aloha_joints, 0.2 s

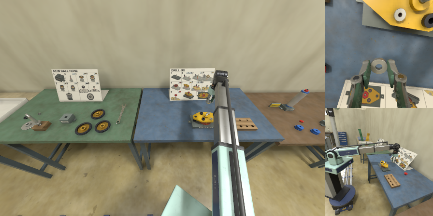R joints -20 100 171 171 0 -100 -26, 793 268 125, 0 0 -100, -72 69 0, 30. Torso joints 574. Base. Camera 22 216 716, 58 40 -71, 56 -83 0
[-0.347, 1.745, 0.171, 0.171, -0.002, -1.742, -0.460, 0.32, 0.574, 0.000, 0.000, 0.000]

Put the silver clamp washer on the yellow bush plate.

[-0.353, 1.784, 0.159, 0.159, -0.002, -1.782, -0.384, 0.22, 0.574, 0.000, 0.000, 0.000]
